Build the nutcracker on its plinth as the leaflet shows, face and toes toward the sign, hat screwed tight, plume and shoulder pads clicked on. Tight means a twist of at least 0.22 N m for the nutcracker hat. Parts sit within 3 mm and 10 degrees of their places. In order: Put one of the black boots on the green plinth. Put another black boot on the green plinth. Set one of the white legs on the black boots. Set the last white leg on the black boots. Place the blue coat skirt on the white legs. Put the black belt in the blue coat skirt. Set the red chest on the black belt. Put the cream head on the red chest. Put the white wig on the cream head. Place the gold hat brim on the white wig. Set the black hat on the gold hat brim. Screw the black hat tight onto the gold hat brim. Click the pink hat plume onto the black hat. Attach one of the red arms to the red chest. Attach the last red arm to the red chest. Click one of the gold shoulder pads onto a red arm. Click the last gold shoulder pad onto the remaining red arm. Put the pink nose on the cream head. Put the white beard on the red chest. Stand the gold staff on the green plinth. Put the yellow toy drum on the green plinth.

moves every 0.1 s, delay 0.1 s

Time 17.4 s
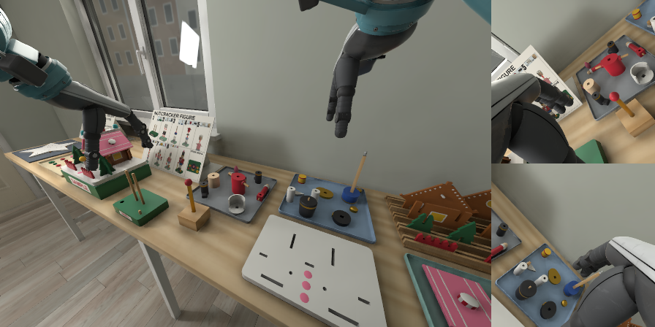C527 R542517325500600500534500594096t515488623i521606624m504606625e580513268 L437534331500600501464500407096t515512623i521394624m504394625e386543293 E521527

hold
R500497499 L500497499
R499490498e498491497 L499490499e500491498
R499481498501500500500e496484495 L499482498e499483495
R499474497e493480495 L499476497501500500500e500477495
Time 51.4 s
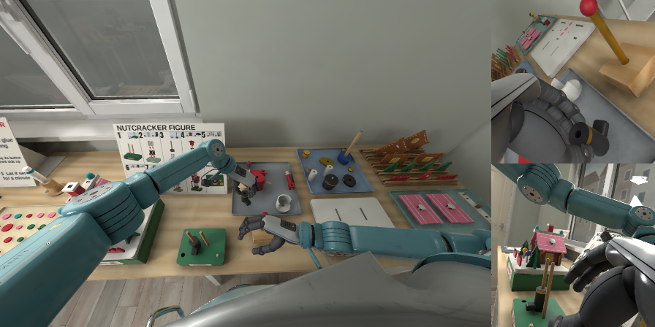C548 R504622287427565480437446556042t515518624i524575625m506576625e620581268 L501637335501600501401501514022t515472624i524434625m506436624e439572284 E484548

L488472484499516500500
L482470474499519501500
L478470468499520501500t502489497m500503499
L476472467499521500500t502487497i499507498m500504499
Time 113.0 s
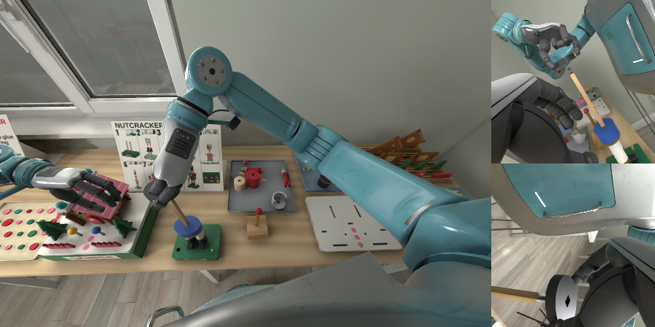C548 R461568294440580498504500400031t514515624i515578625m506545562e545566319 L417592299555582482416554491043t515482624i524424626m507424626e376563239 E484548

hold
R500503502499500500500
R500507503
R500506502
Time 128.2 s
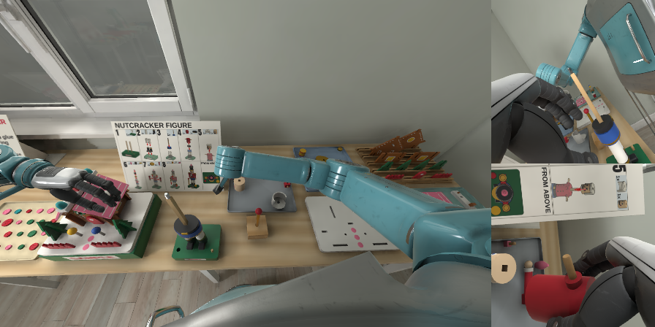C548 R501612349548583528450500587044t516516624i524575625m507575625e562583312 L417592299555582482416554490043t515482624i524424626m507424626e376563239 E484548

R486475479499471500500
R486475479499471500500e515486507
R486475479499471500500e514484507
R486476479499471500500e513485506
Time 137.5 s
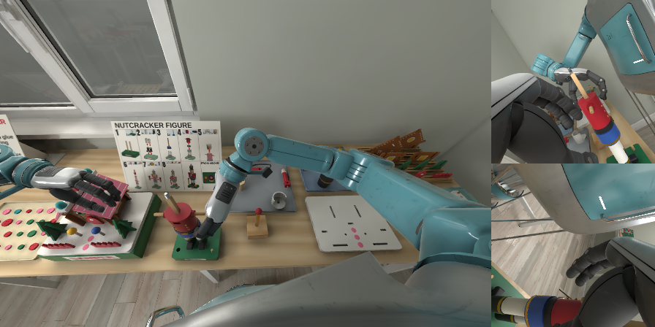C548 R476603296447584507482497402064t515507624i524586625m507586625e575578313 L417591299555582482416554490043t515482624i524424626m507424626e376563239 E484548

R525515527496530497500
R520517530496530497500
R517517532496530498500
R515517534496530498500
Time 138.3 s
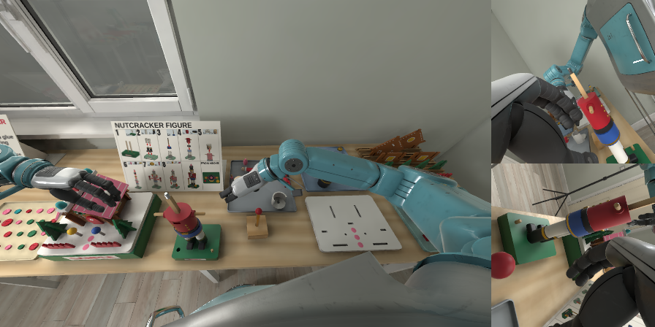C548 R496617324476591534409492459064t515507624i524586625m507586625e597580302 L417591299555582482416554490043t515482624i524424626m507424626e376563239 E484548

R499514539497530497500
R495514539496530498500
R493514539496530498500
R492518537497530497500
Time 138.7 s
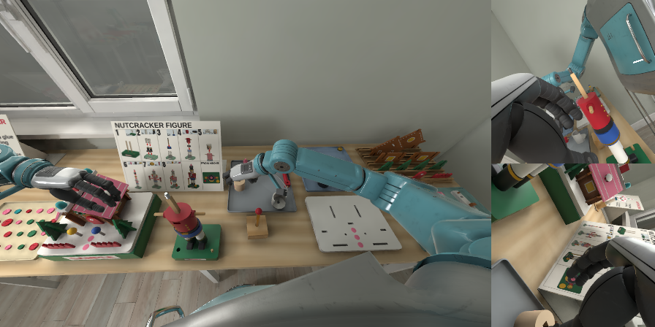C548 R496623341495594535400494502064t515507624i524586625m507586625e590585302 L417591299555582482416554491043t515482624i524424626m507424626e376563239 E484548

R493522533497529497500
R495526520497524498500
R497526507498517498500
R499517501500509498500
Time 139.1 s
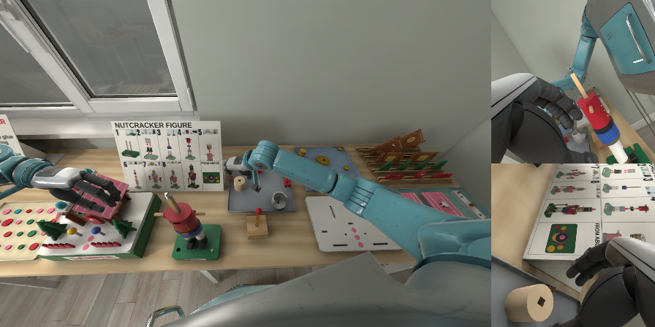C548 R495631354511595529408499538064t515507624i524586625m506586625e577592302 L417591299555582482416554491043t515482624i524424626m507424626e376563239 E484548

hold
hold
R500501499500500500500
R499502499
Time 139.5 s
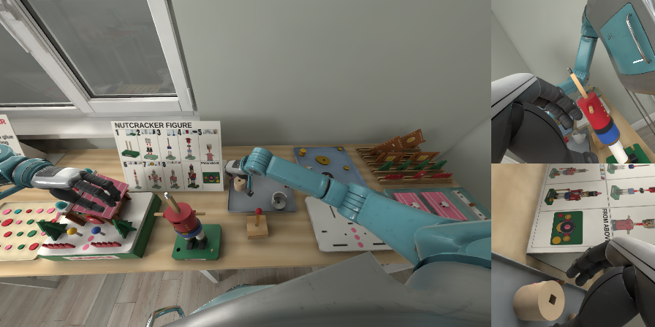C548 R494637354516595527413501549064t515507624i524586625m507586625e574594300 L417591299555582482416554491043t515482624i524424626m507424626e376563239 E484548

R498508500500501501500
R498515501
R499517501
R499515500
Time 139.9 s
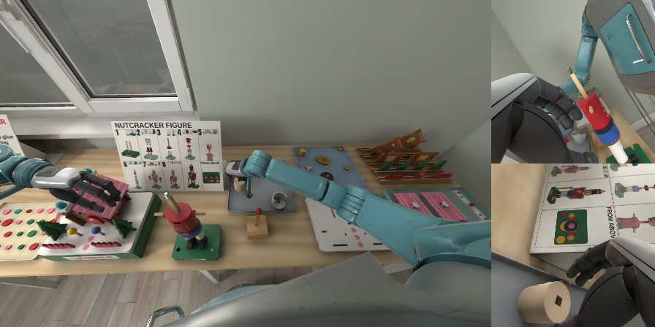C548 R494640354515595526413500550064t515507624i524586625m507586625e573595299 L417591299555582482416554491043t515482624i524424626m507424626e376563239 E484548

R499512499
R500508500
R500504500
Rt500504500i500497500m500497500
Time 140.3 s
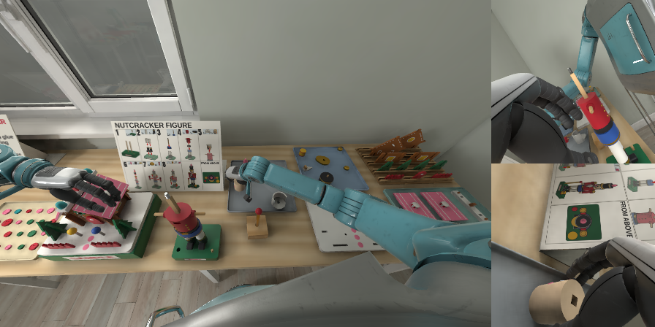C548 R494645354515595527413500550064t515507624i524586625m507586625e572597298 L417591299555582482416554491043t515482624i524424626m507424626e376563239 E484548

Rt500509500i500491500m500492500
Rt500513500i500488500m500488500
R500501500t500511500i500489500m500488500
Rt500502500i499499500m500499500
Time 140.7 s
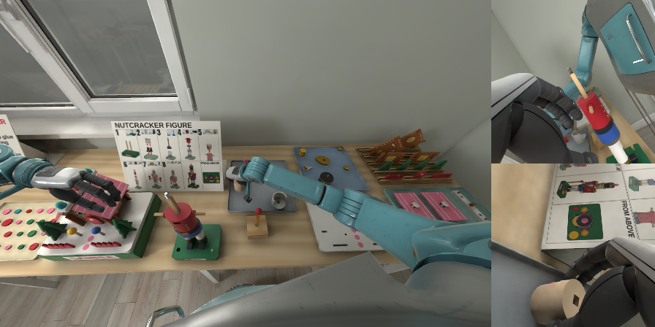C548 R494646354515595527413500550049t515515625i524578625m506579625e572597298 L417591299555582482416554491043t515482624i524424626m507424626e376563239 E484548

Rt501508499i499497500m500498499
R501500500t501516497i499494499m500494498
R501497500t502519496i499491498m500492497
R500494500t501520496i499489498m500489498
R499490500i499489498
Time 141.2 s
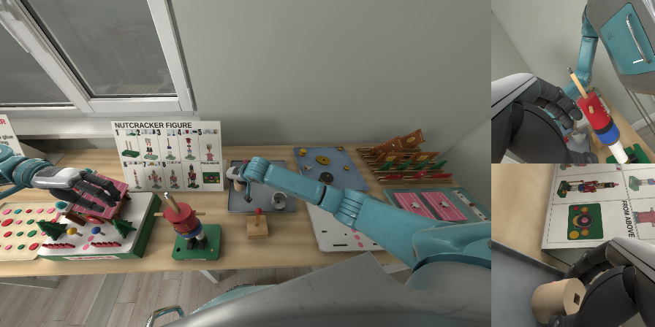C548 R494646354515595526413500550042t515519624i524575625m507576625e572597298 L417591299555582482416554490043t515482624i524424626m507424626e376563239 E484548

R500487500
R500486501
R500488501
R500493500
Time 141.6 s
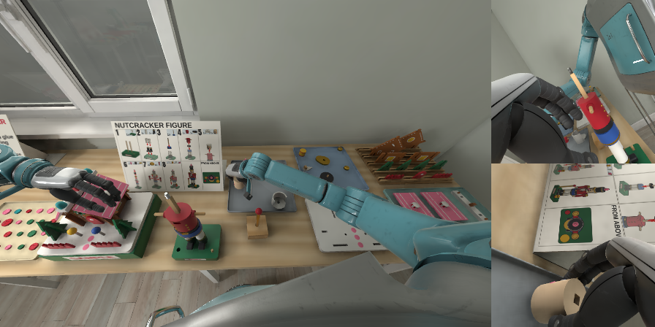C548 R494641354515595527413500550041t515519624i524575625m507575625e573596299 L417591299555582482416554491043t515482624i524424626m507424626e376563239 E484548

hold
hold
hold
R499486499500494500500
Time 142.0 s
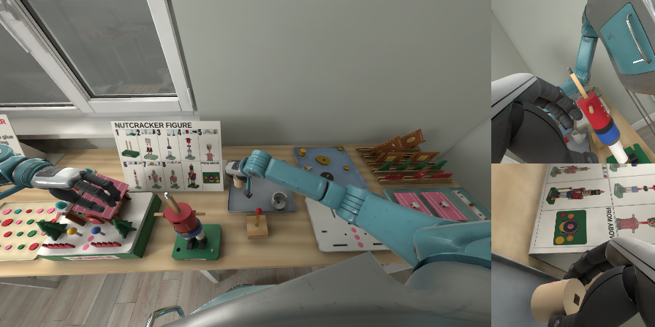C548 R494639354515595527413500550041t515519624i524575625m507575625e573595299 L417591299555582482416554491043t515482624i524424626m507424626e376563239 E484548

R496470497500487500500
R491458494500481500500
R486453489500477500500
R484450487500475500500
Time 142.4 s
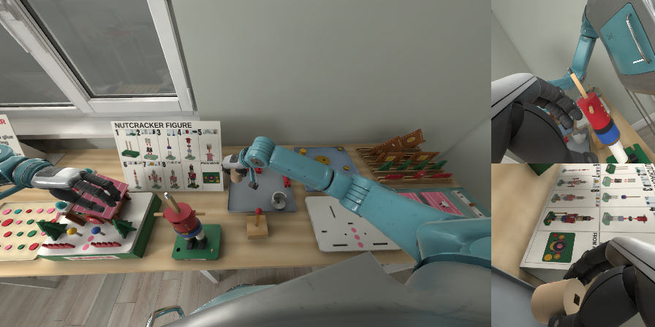C548 R491625352509595530405500531041t515519624i524575625m507575625e575590304 L417591299555582482416554491043t515482624i524424626m507424626e376563239 E484548

R482449486500474500500
R482450485500474500500
R482451482500475500500
R482453479499475500500
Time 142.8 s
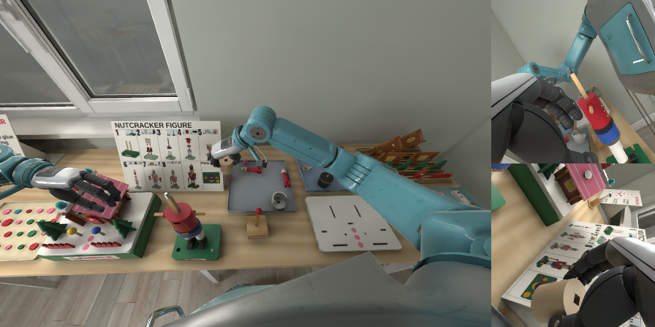C548 R483604346498595532400500493041t515519624i524574625m507575625e573580312 L417591299555582482416554490043t515482624i524424626m507424626e376563239 E484548

R483455476499475500500
R483457472500474500500
R484459469500474500500
R484461465499475500500
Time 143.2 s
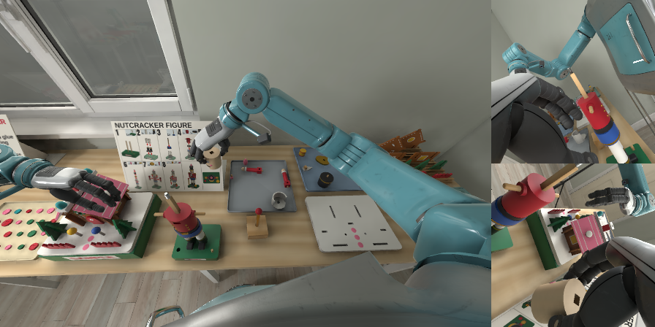C548 R475585334486595529410500457041t515519624i524574625m507575625e566570318 L417591299555582482416554491043t515482624i524424626m507424626e376563239 E484548

R485463463499475500500
R485466461500475500500
R485469459500475500500
R486470457500475500500
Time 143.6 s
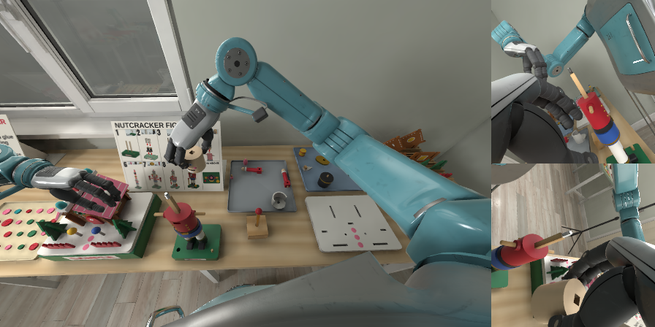C548 R469570318477595522432500427041t515519624i524574625m507575625e555562322 L417591299555582482416554491043t515482624i524424626m507424626e376563239 E484548

R486471457500475500500e471475502
R486476459499476500500e474473501
R488485463499478500500e476481498
R492500477500484500500e482497496
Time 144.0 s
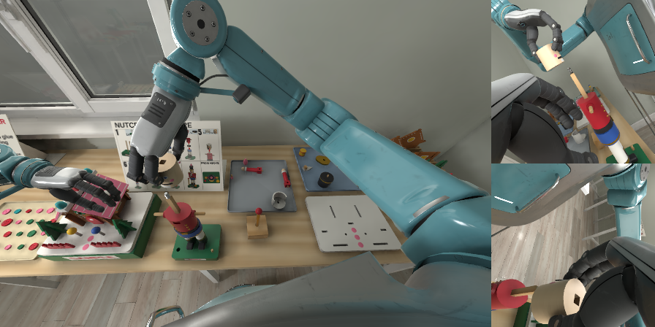C548 R463558299470595512463500407041t515519624i524574625m507575626e543552322 L417591299555582482416554491043t515482624i524424626m507424626e376563239 E484548

R496513491500490500500e492508496
R499512499499495500500
hold
Rm499489497
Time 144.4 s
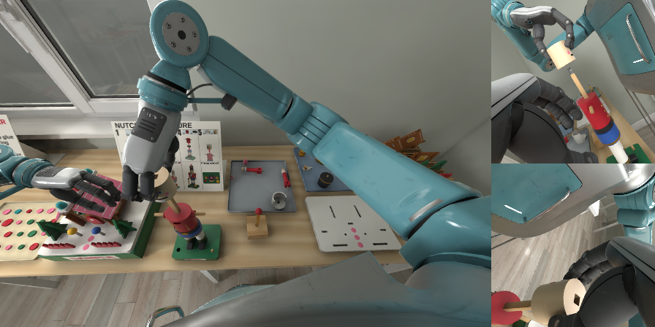C548 R461562295469595507476500403041t515519624i524574625m507575626e538553321 L417592299555582482416554491043t515482624i524424626m507424626e376563239 E484548

R500500500
hold
R500503500500502500500
R499505500500503500500
R499505500
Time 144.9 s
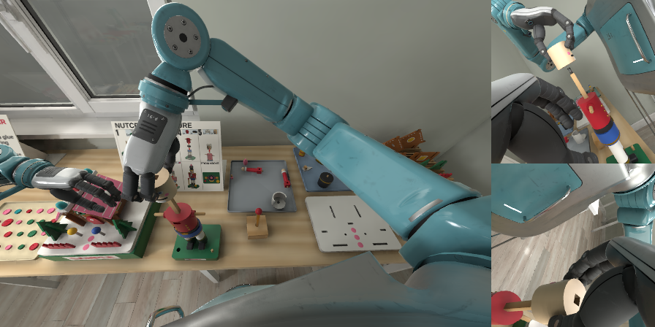C548 R461563295469595508474499403041t515519624i524574625m506575625e538554321 L417592299555582482416554491043t515482624i524424626m507424626e376563239 E484548

R499504501
R500503501
R500503501
R500503500
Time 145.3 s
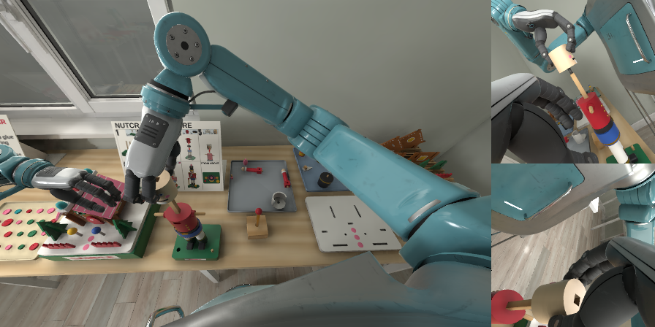C548 R461564295469595508473499404041t515519624i524574625m506575625e539555321 L417592299555582482416554491043t515482624i524424626m507424626e376563239 E484548

R500503500
R500504500
R500504500
hold
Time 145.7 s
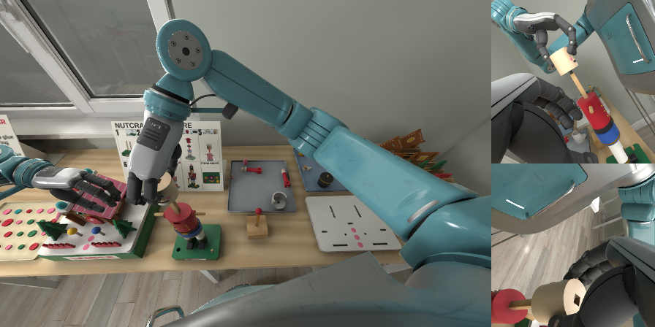C548 R461566295469595508473499404041t515519624i524574625m506575625e539556321 L417592299555582482416554491043t515482624i524424626m507424626e376563239 E484548

hold
hold
R500502500
R500504499499499500500
R500504499
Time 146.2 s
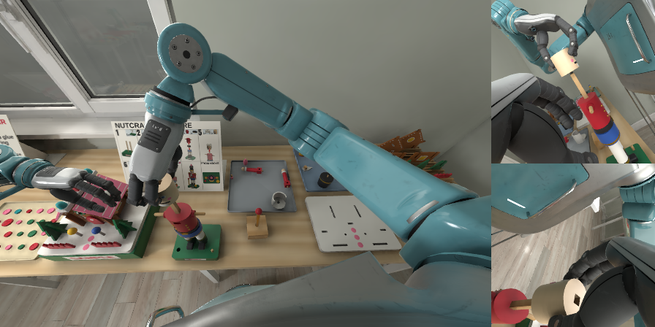C548 R461567295469595508473499404041t515519624i524574625m506575625e539556320 L417592299555582482416554491043t515482624i524424626m507424626e376563239 E484548

R500503500500499499500
R500503501500498499500
R500502501500497500500
R500502500
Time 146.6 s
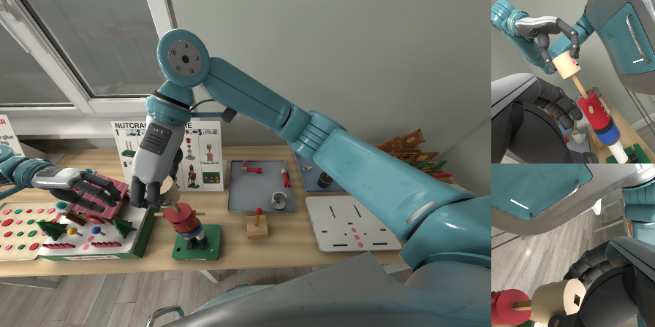C548 R461568295470595506476499403041t515519624i524574625m506575625e539557320 L417592299555582482416554491043t515482624i524424626m507424626e376563239 E484548

R500501499
R500501499500503500500
R500500499500506500500
R500501500500503500500
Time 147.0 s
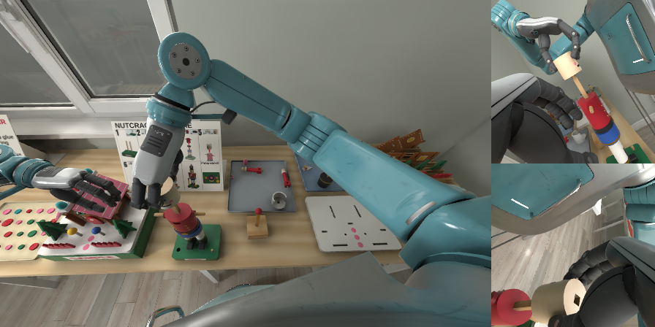C548 R461569295470595507474499403041t515519624i524574625m506575625e539558320 L417592299555582482416554491043t515482624i524424626m507424626e376563239 E484548

R500501501500499500500
R500502501500498500500
R500503500
hold
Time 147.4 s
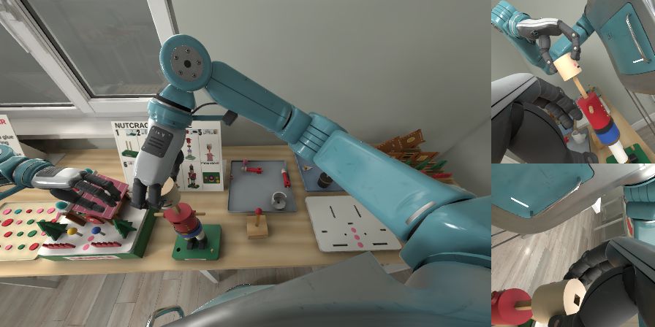C548 R461570295470595507474499403041t515519624i524574625m506575625e540558320 L417592299555582482416554491043t515482624i524424626m507424626e376563239 E484548

hold
hold
R500509500
R500519500
R501526500
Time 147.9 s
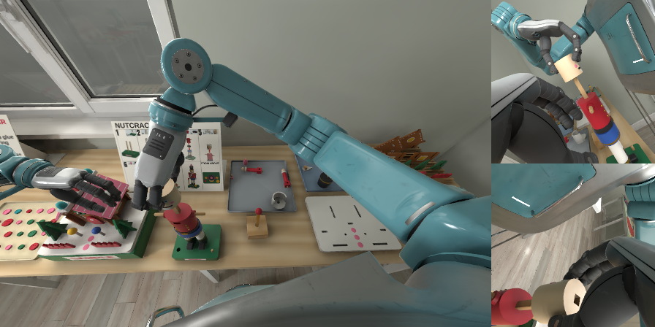C548 R461572295470595507474499403041t515519624i524574625m506575625e540559320 L417592299555582482416554491043t515482624i524424626m507424626e376563239 E484548

R501527500501500500500
R500523500
R500517500
R500511500
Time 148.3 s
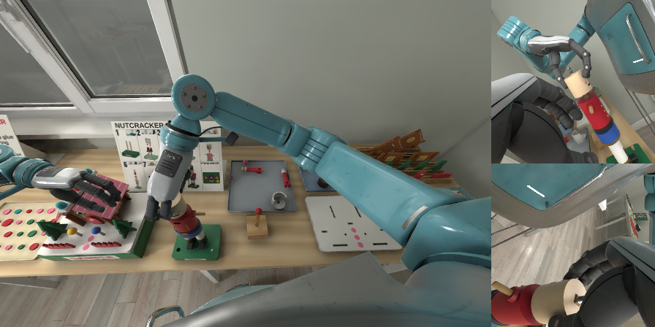C548 R461582295470595508474500403041t515519624i524574625m506575625e542566318 L417592299555582482416554491043t515482624i524424626m507424626e376563239 E484548

R500506500
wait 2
Rt500510498i499495499m500494498
Rt501500500i500500501m500499500
Rt500499500i500501500m500501500
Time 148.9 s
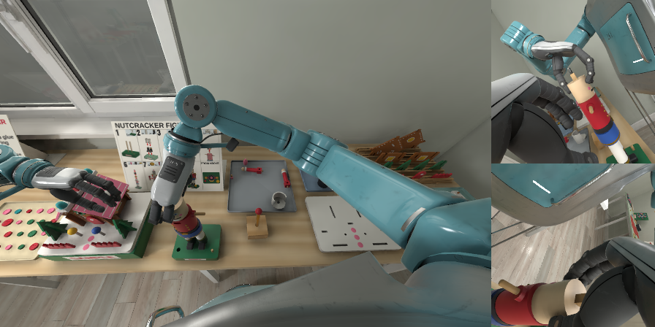C548 R461585295470595508474500403042t514518624i524574625m506575625e543567318 L417592299555582482416554491043t515482624i524424626m507424626e376563239 E484548

Rt500499500i500502500m500502500
Rt500499500i500502499m500502500
Rt500498500i500503500m500503500
Rt500492500i500508500m500508500
Ri500508500
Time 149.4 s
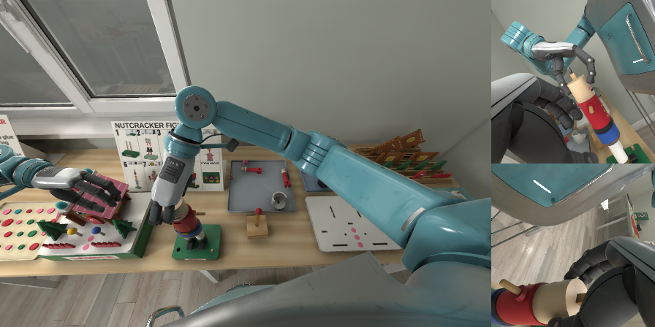C548 R461585295470595508474500403047t515516624i524577625m506578625e543568318 L417592299555582482416554491043t515482624i524424626m507424626e376563239 E484548

hold
Rm501502500
hold
hold
R502493499
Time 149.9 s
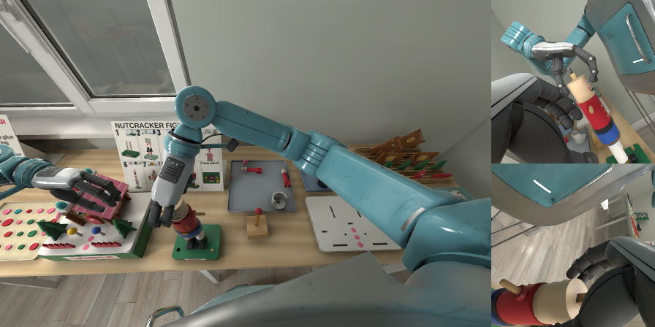C548 R461585295470595508474500403062t515508624i524585625m506585625e543568318 L417592299555582482416554491043t515482624i524424626m507424626e376563239 E484548

R506481498
R514476502
R526482508
R536495515t501495500i500505500m500505500
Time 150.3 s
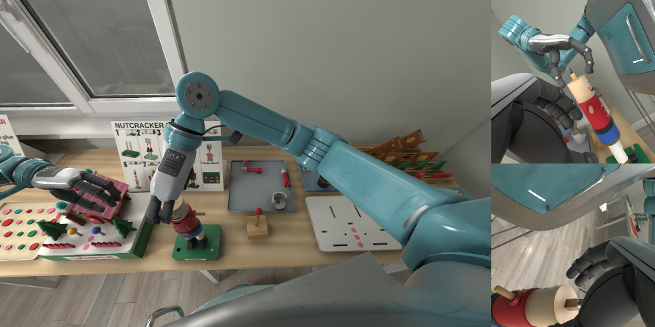C548 R464579295470595508474500403062t515508624i524585625m507585625e544565319 L417592299555582482416554491043t515482624i524424626m507424626e376563239 E484548

R542510521i500506500m500506500
R542520524
R541524525t500498500
R540525524500501499500e543509493
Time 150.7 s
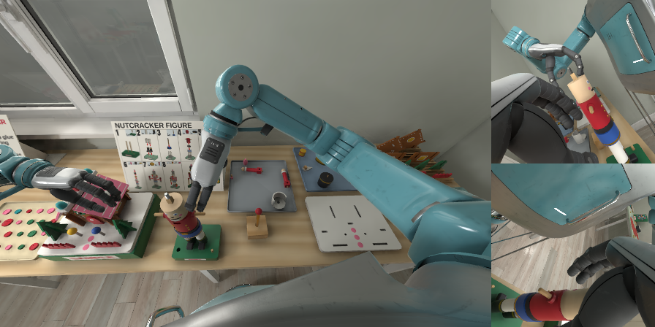C548 R478580302469595508474500403070t515504624i524590625m507590625e560568320 L417592299555582482416554490043t515482624i524424626m507424626e376563239 E484548

R539526523499503499500
R537527522498508497500
R536529521496515495500
R535531521495520494500
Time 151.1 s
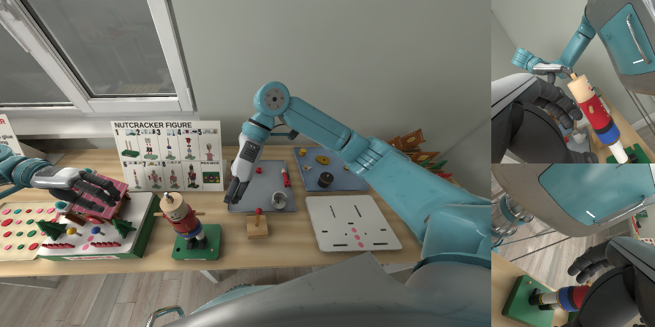C548 R497592313471595508468499405073t515503624i524591625m507591625e578572315 L417591299555582482416554490043t515482624i524424626m507424626e376563239 E484548

R535532521495522494500
R535533521495522494500
R534535520495522494500
R534537520495523494500
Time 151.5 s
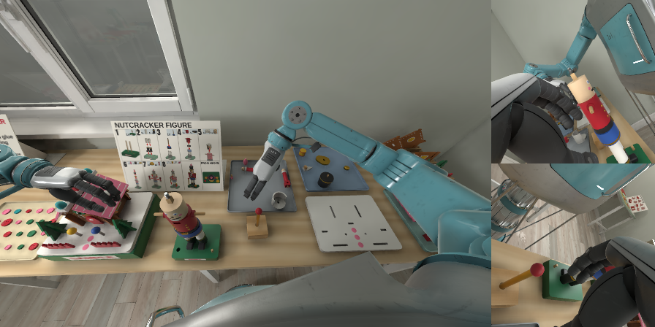C548 R513606323482598508441495420073t515503624i524591625m507591625e593574308 L417591299555582482416554490043t515482624i524424626m507424626e376563239 E484548

R533537519496523494500
R532537519496522494500
R531538519495522494500
R524538515495520495500
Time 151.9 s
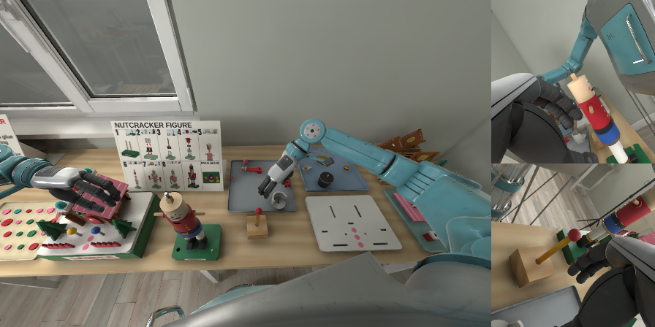C548 R527622331493600505417497444073t515503624i524591625m507591625e603576300 L417591299555582482416554490043t515482624i524424626m507424626e376563239 E484548

R513536508497515496500
R505527503499509497500e500504496
R501513500500504499500
hold
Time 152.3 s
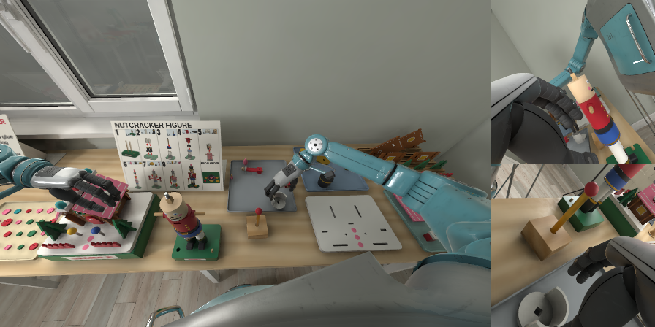C548 R535637335500600500406500465073t515503624i524591625m507591625e604578296 L417591299555582482416554490043t515482624i524424626m507424626e376563239 E484548

hold
hold
R499508500500501500500
R499516501
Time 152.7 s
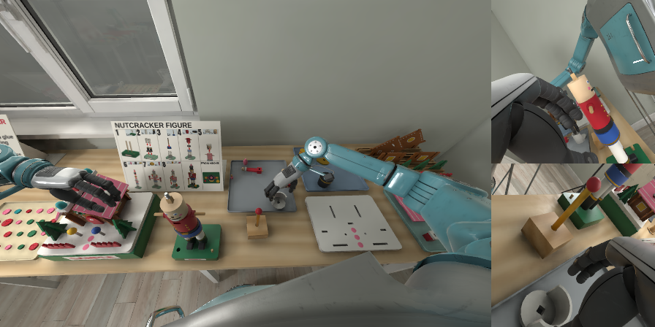C548 R535638335500600500406500466073t515503624i524591625m507591625e605578296 L417591299555582482416554491043t515482624i524424626m507424626e376563239 E484548

R499518500500501500500
R499515500500501500500
R500511500
R500508500
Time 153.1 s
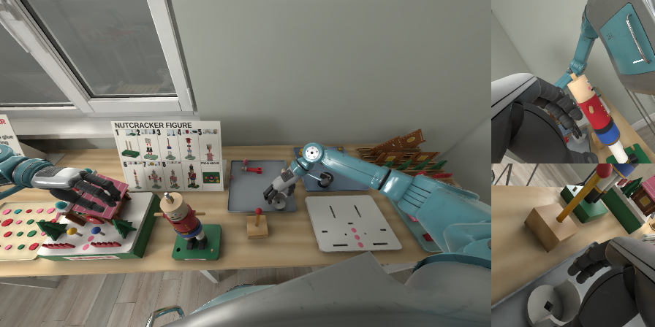C548 R534645335500600500405500468073t515503624i524591625m507591625e603581296 L417591299555582482416554491043t515482624i524424626m507424626e376563239 E484548

hold
Rt500503500i500496500m500497500
R500501500t500508500i500491500m500492500
Rt500512500i500487500m500488500
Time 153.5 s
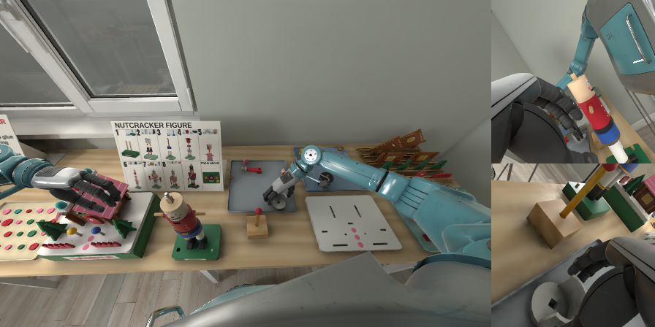C548 R534647335500600500405500468073t515503624i524591625m507591625e602582295 L417591299555582482416554491043t515482624i524424626m507424626e376563239 E484548

Rt500511500i500489500m500488500
R500500500t500504500i500495500m500495500
Rt500499500i500499500m499500500
Rt501506499i499497500m500499499
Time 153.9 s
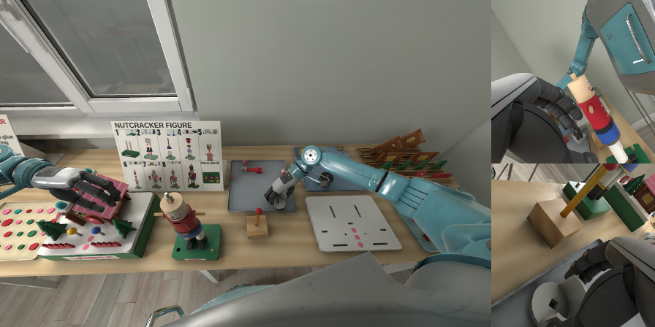C548 R534647335500600500405500468053t515511625i524580625m507579626e602582295 L417591299555582482416554491043t515482624i524424626m507424626e376563239 E484548

R500497500t501513499i499494500m500495499
R500494500t501517498i499492499m500493498
R500490500t501515499
R500488500t501516498i499489499m500492498
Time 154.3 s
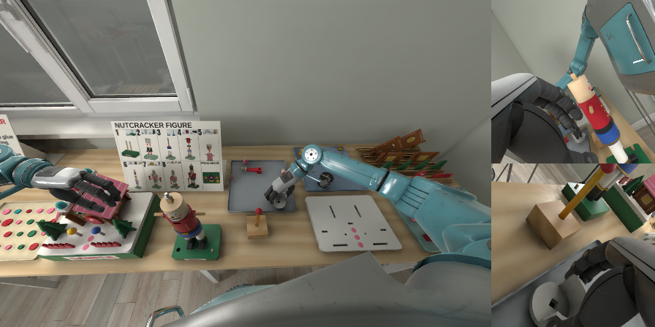C548 R534645335500600500405500468051t515513624i524580625m506578625e603582295 L417591299555582482416554490043t515482624i524424626m507424626e376563239 E484548

R500487500
R500488500
R500493500i499490499m500493499
hold
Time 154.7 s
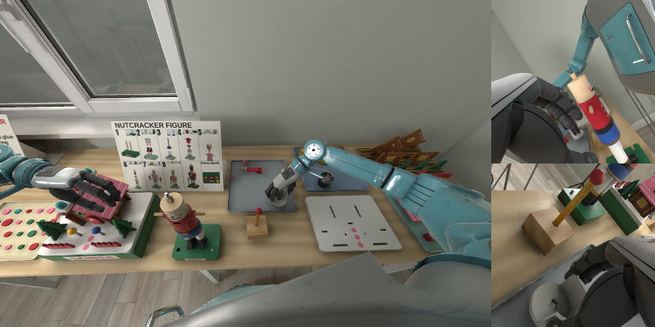C548 R534640335500600500405500468051t515513624i524579626m506578625e604580296 L417591299555582482416554491043t515482624i524424626m507424626e376563239 E484548

R500500500
hold
R500498500499500500500 L502500498501499499500t500502500i500498500m500498500
R500487499495502504500 L515504490504495492500t500508500i500492500m500492500
